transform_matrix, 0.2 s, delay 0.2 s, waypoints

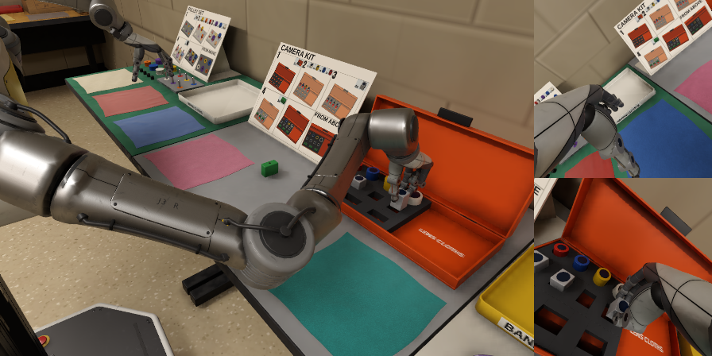R 812 -336 72, 0 0 -100, 100 8 0, 24, tips 15 29 134, 25 69 135, 7 70 135, -11 47 60. L 494 485 179, 0 0 -100, -100 0 0, 104, tips 9 10 133, 25 -112 135, 6 -113 135, -11 -113 131. Base. Camera 174 -764 585, 44 71 -56, 85 -53 0
right matrix: -0.085 0.996 0.001 0.812 0.996 0.085 0.003 -0.336 0.003 0.001 -1.000 0.072; gripper: 0.024; thumb: 0.015 0.029 0.134; index: 0.025 0.069 0.135; middle: 0.007 0.070 0.135; ring: -0.011 0.047 0.060
left matrix: -0.001 -1.000 -0.002 0.494 -1.000 0.001 0.000 0.485 0.000 0.002 -1.000 0.179; gripper: 0.104; thumb: 0.009 0.010 0.133; index: 0.025 -0.112 0.135; middle: 0.006 -0.113 0.135; ring: -0.011 -0.113 0.131
base: 0.000 0.000 0.000

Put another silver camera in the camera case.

right matrix: -0.068 0.998 0.008 0.812 0.998 0.068 -0.003 -0.332 -0.003 0.007 -1.000 0.069; gripper: 0.010; thumb: 0.016 0.043 0.131; index: 0.024 0.061 0.134; middle: 0.007 0.065 0.133
left matrix: 0.001 -1.000 0.000 0.494 -1.000 -0.001 0.001 0.485 -0.001 0.000 -1.000 0.179
base: 0.000 -0.001 0.000
